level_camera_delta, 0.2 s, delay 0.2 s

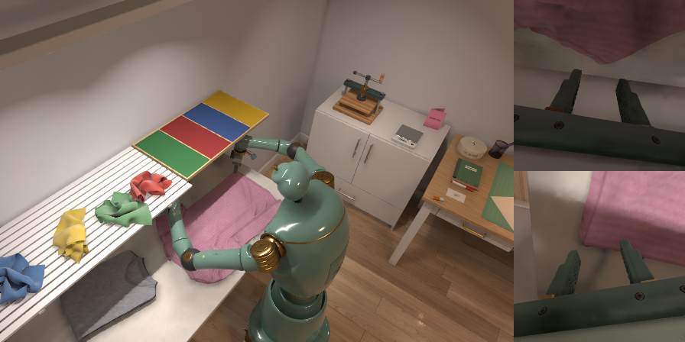R -5 1463 1492, -11 99 2, -14 1 -99, 53. L -376 1463 1176, -43 71 56, -78 2 -62, 47. Base. Camera 2302, 5 70 71, 100 -8 0

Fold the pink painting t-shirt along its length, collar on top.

R499500503497534499500 L494502502499501498500 B500500500
